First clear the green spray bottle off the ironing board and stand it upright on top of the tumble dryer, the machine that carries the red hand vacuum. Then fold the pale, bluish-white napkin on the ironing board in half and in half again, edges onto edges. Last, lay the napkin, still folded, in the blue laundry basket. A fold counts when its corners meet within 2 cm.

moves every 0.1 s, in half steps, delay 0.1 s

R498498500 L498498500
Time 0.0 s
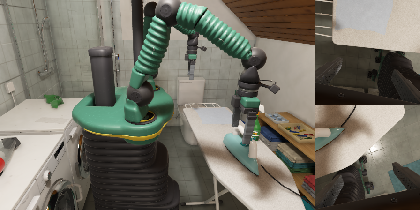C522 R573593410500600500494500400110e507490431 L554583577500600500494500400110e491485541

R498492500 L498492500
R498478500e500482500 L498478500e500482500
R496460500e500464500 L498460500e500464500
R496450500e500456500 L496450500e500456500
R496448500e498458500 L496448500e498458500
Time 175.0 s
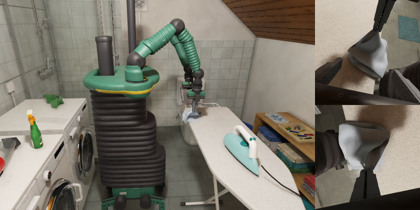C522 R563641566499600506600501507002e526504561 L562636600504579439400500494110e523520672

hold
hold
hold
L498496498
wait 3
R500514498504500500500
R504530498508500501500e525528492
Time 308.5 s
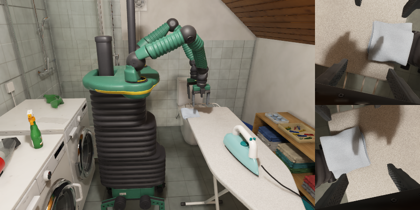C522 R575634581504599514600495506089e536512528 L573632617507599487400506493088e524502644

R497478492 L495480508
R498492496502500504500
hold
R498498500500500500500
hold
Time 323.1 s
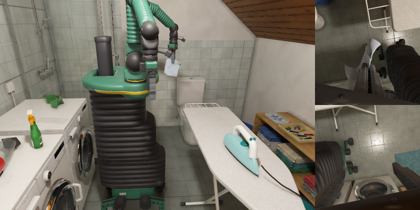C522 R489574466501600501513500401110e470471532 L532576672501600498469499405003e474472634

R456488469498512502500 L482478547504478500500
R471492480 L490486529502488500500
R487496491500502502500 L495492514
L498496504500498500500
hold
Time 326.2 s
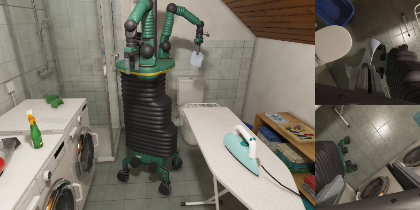C522 R460572568500600500462500408110e479471632 L600572750500600500446500416003e530472727

B504527485
B503519490
B502510494
B500505496
B500509492
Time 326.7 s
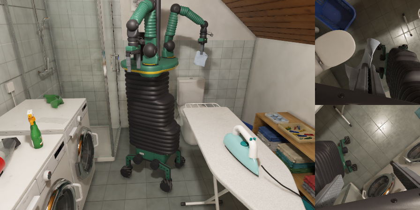C522 R460572578500600500458500409110e483471643 L609572754500600500442500419003e538472736

B501521483
B501534473
B501545464
B502554456
B503559451
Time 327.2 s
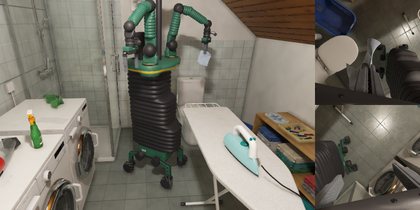C522 R455573594501600501449501414110e487471658 L620570754501600501434501425003e549472744

B504562449
B504561449
B503558451
B503553455
B503546461
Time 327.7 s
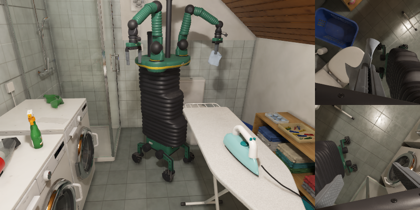C522 R456572634500600500434500425110e496471688 L648572760500600500421500439003e574472761

B502536470
B501524480
B500512490
hold
hold
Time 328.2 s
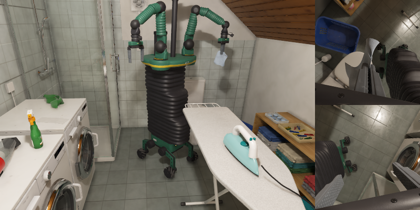C522 R458571650500600499427499431110e502471701 L660572760499600500416499445003e587472768

hold
hold
hold
hold
hold
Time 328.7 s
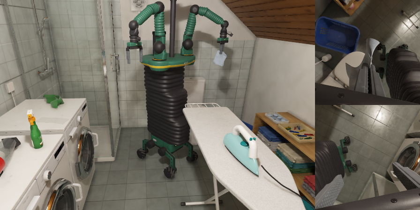C522 R456572649500600500428500431110e503471702 L658571758500600500416500445003e587472768

hold
hold
hold
hold
hold
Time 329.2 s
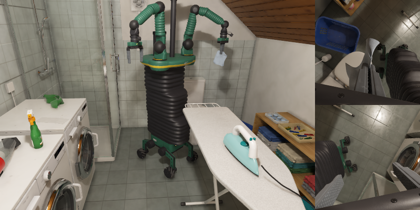C522 R456572649500600500428500431110e503471702 L659571759500600500416500445003e588472768

hold
R500498502
R500502502 L500502502
R500510502e500512500 L500510502e500512500
R498516502e502522502 L498516502e500522502
R498522502e502528502 L498522502e498528502
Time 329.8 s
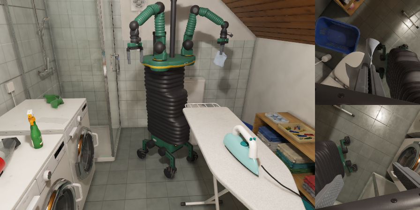C522 R456574649500600500428500431110e503472702 L659573759500600500416500445003e588473767

R500526502e500530500 L500526502e500530500
R500534502e500536500 L500534502e500536500
R500540502e500540500 L500540502e500540500
R500546500e498542498 L500546500e502542496
R498548500e496542498 L500548500e502542496
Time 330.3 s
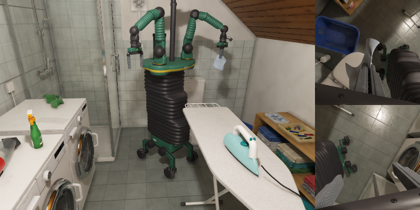C522 R456584649500600500428500431110e503481702 L659583759500600500416500445003e588482767

R498544502e498542498 L498544502e502542498
R500540502e502542500 L498538502e500540500
R500540502e500540500 L500540502e500542500
R500540502e500542500 L500540502e500542500
R500540502e500542500 L500540502e500542500
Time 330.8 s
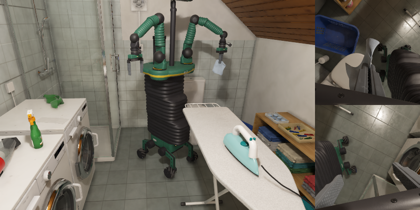C522 R456596649500600500428500431110e502492702 L659595759500600500416500445003e588493767

R500540502e500542500 L500540502e500542500
R500536502e502542502 L500538502e500542502
R500538502e500542500 L498538502e500542502
R498538502e500542500 L498538502e498542500
R498540502e500542500 L500540500e500542498
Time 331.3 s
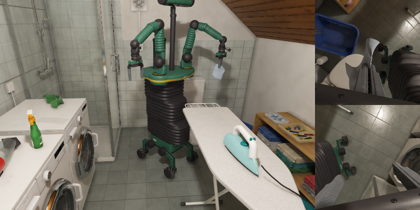C522 R456607649500600500428500431110e502503702 L659607759500600500416500445003e588504767

R500540502e500542500 L500538500e500542500
R500538502e500542500 L500538502e500542502
R500540502e500542500 L500540502e500542500
R498540502e500542500 L498540502e500542500
R498538500e500542500 L498538502e500542502
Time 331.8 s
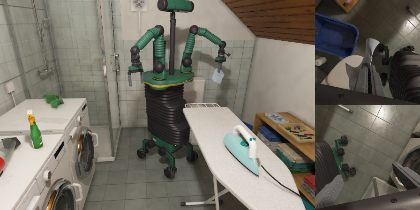C522 R456620649500600500428500431110e502517702 L659619759500600500416500445003e588518767

R500540500e500542500 L500540502e500542500
R500540502e500542500 L500540502e500542498
R500538502e500542500 L500538500e500542500
R500538502e502542500 L498538500e500542502
R498540502e500542500 L498540502e500542500
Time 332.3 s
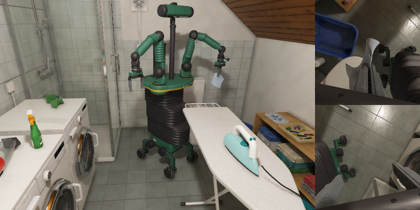C522 R456630649500600500428500431110e502526702 L659629758500600500416500445003e588527767

R498540502e500542500 L500540502e500542500
R500540500e500542500 L500540502e500542500
R500538500e500542500 L500538502e500542502
R500538502e500542500 L500538502e500542500
R500540502e500542500 L500540502e500542500
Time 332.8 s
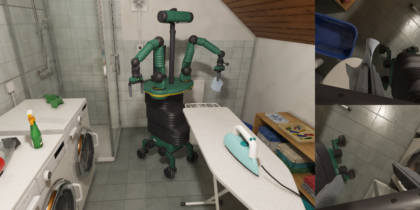C522 R456641649500600500428500431110e502538702 L659641759500600500416500445003e588539767

R500540502e500542500 L498540500e500542500
R500540500e500542500 L498538500e500542500
R498540502e500542500 L500540502e500542500
R498538502e500542500 L500540502e500542500
R500538502e500542500 L500538502e500542500
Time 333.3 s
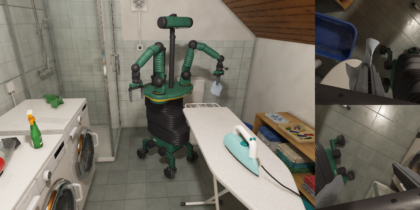C522 R456653649500600500428500431110e502549702 L659652759500600500416500445003e588550767

R500540500e500542500 L500538500e500542500
R500540500e500542500 L498540500e500542500
R500540502e500542500 L498540502e500542500
R500540502e500542500 L500540502e500542502
R498536502e502542502 L500536502e500542502
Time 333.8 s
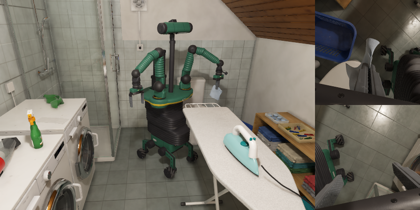C522 R456664649500600500428500431110e502560702 L659663759500600500416500445003e588561767

R498530500e504542502 L500530502e498542504
R500524500e504536504 L500524500e496536506
R500518502e502526502 L498518500e498526504
R500512502e500514500 L498512502e500514500
Le502506498
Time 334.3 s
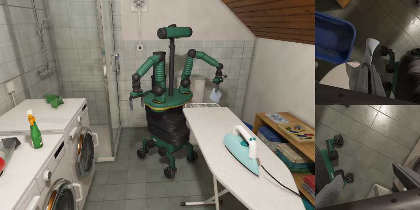C522 R456671649500600500428500431110e503570702 L659671759500600500416500445003e587571768

hold
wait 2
L500500500
R498504500 L500504500
R498512500e500514500 L500510502e500512500
R500518502e502524502 L500518502e498524502
